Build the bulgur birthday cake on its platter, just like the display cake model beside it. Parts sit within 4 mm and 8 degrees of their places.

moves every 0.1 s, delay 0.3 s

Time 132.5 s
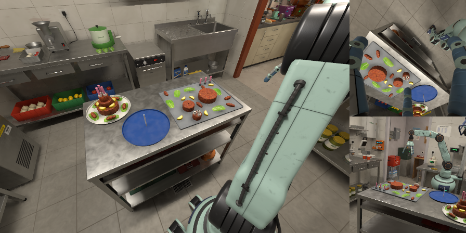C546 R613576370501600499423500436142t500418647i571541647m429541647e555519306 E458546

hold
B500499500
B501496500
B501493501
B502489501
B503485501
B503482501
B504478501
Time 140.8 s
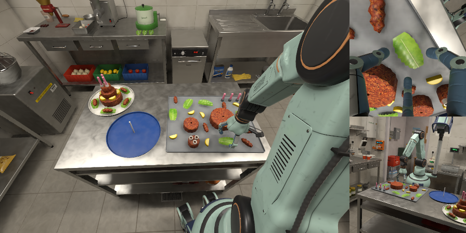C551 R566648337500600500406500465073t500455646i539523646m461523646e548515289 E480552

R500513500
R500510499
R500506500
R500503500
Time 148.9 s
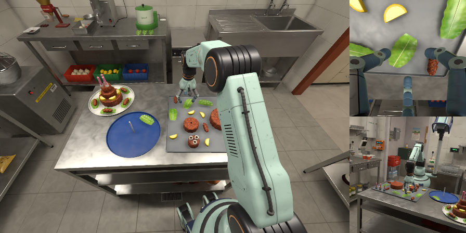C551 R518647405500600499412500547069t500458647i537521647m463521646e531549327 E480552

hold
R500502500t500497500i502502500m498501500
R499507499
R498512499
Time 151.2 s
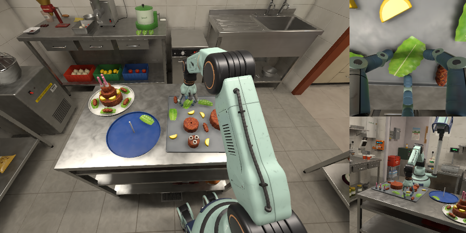C551 R518655405500600500412500547061t500462646i533520646m467520646e531552329 E480552

R499493498
R495485494
R485484483500498500500
R475486471500497500500
R468490463500496500500
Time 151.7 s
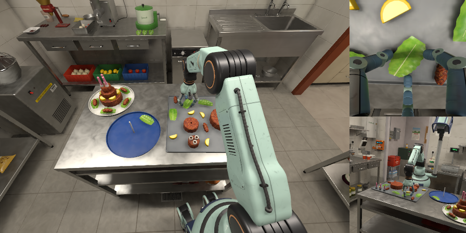C551 R517652404500600500412500547061t500462646i533520646m467519646e530550328 E480552

R465491460500496500500
R465492460499496500500
R465492459499496500500
R465492458499496500500m503496499
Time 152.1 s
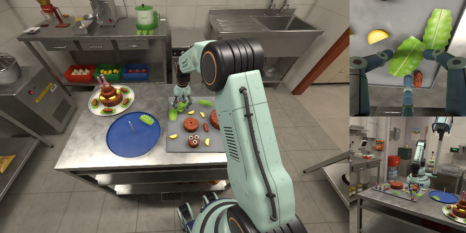C551 R504648390500600501409500542061t500462646i533520646m467520646e525539318 E480552

R465493457499496501500
R466495458499497501500
R467496459499497500500
R467497460499496500500
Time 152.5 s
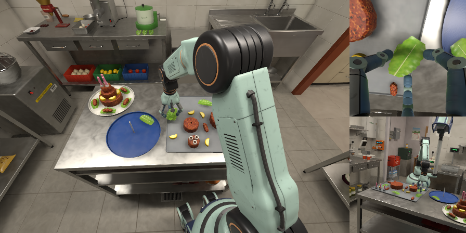C551 R487644369500600500407500536061t500462646i533520646m467519646e520531308 E480552

R467499460499496500500
R470504463500497500500
R475509470500497501500
R483513480499498501500
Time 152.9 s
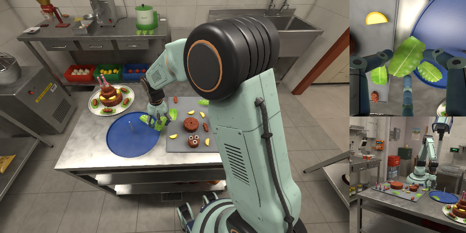C551 R474643354501600500405501532060t500462646i533520646m467519646e515526299 E480552

R490514490499498500500
R496510496
R499503499500500501500i498497499m504498499
hold
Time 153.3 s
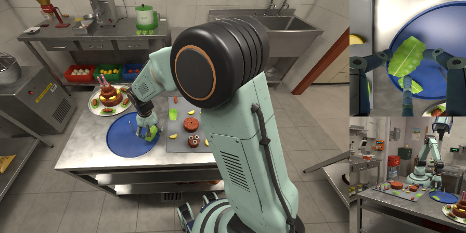C551 R465649344501600500404501528060t500462646i533520646m467519646e510527297 E480552

hold
R499505502498499496500
R499510503497497492500
R499512502498497492500
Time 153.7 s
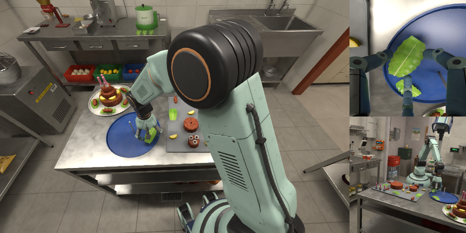C551 R465649344500600500404500528061t500462646i534519646m467519646e510528298 E480552

R499509501499498495500m502496500
R500506499
R500504499
hold
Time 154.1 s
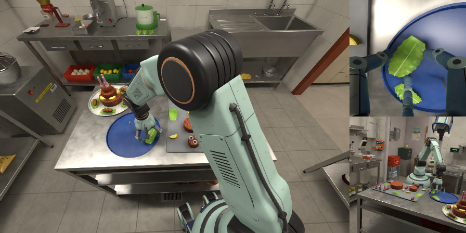C551 R465653345510599497404510525061t500462646i534519646m467519646e506532301 E480552

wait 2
Rt500502500i498499500m502499500
Rt500501500i500500501m501500500
Rt500498500i502501500m498501500
Rt500497500i502501500
Rt500498500m498501500
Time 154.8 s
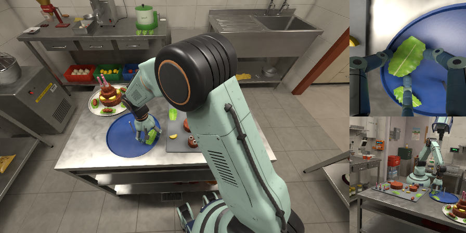C551 R465654344510599497404510525061t500462647i534519646m466519647e505533301 E480552

Rt500498500m498501500
R502496501m499501500
R505487502500501500500
R516482504501503500500
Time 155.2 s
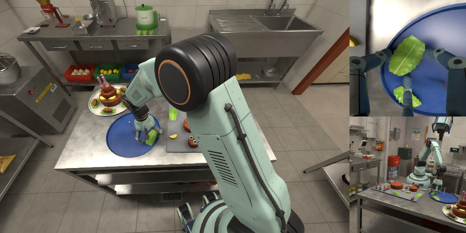C551 R465654344510599497404510525066t500459647i536520646m465520647e505533301 E480552

R532484508501507500500
R545488511501510500500
R550491513501512501500
R552491514501512501500
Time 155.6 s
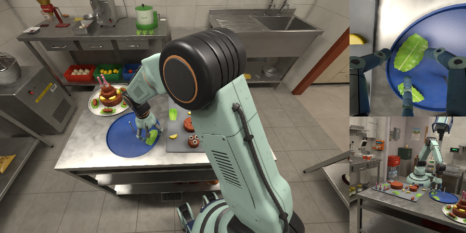C551 R473648347509600497405510530067t500459647i536520646m464521647e511528299 E480552

R553491513501512500500
R552492513501512500500
R551493512501512500500
R550493512501512500500
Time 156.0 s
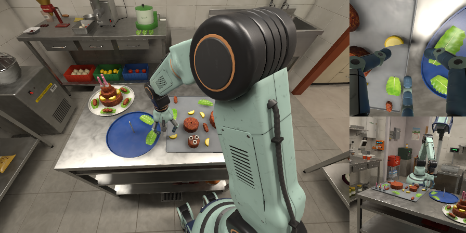C551 R495644352507600497412507547067t500459647i536520646m464521647e523523298 E480552

R550493512501512500500
R550494512501512500500
R551494513502512500500
R551495513501512500500
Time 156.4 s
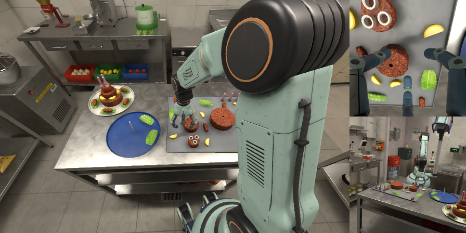C551 R514641356505600498420506560067t500458647i536520646m464521647e532520296 E480552

R551495512501512500500
R550496513501512500500
R550496513501512500500
R552496513501512500500
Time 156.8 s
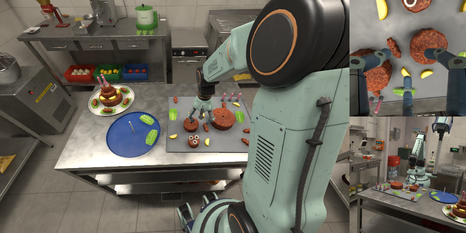C551 R537639361504600498433504574067t500458647i536520646m464521647e540519297 E480552

R553497513501512500500
R553499513501512500500
R552500514501511500500
R552502514500512500500
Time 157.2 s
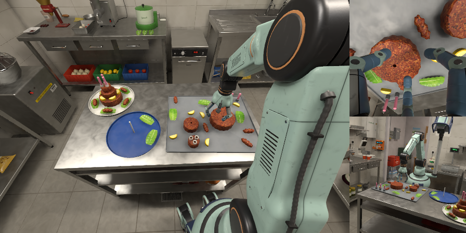C551 R562637368502600499449502586067t500458647i536520646m464521647e547521300 E480552

R551505513500512500500
R546511511501511500500
R536518508501509500500
R523521505501507500500
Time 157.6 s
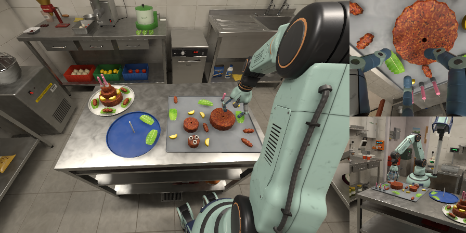C551 R582637372501600499463501593067t500458647i536520646m464521647e557526307 E480552

R510521503500506500500
R503515502
R500507501
R500502499501500500500
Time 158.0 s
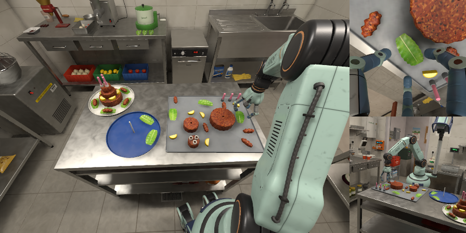C551 R596645375500600500475500597067t500458647i536520646m464521647e564533313 E480552

R500500499
hold
R500504501t500495500i505503500m495503500
R500511501500501500500
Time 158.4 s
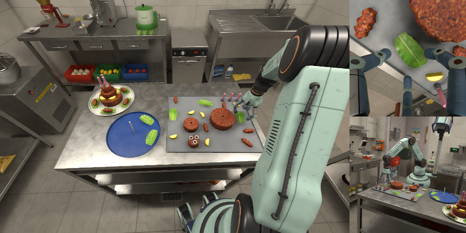C551 R596648376500600500477500597067t500458647i536520646m464521647e565533313 E480552

R500515501t500495500
R500514501t500498500
R500512500
R500508500
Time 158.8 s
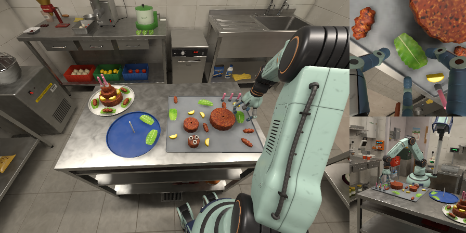C551 R596651376500600500478500598075t500454647i540523646m460523647e565535315 E480552

R500504500
R500502500
hold
R500501500
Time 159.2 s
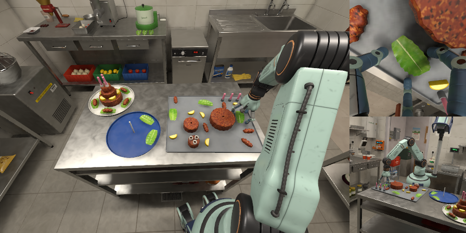C551 R596655376500600500478500598078t500453647i541523646m459523647e566537316 E480552

hold
Rt500512500i490494500m510494500
hold
Rt500512500i490494500m511494500
Rt500512500i490494500m511494500
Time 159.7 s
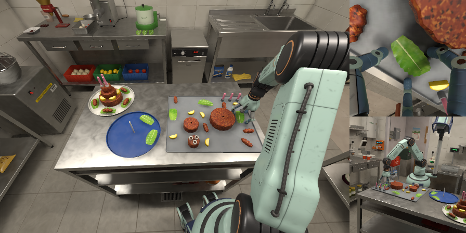C551 R596655376500600500478500598075t500455647i539523646m460523647e566537316 E480552

Rt500502499i496498499m503499499
Rt500502499m504498499
Rm504498498
Rt500503499
hold
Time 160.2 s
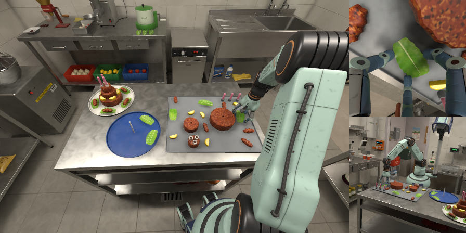C551 R596655376500600500478500598060t500464647i534520647m466519646e566537316 E480552

hold
R500496500
R500486500
R497474501500502500500
R491465502500504500500
R480464504500505500500
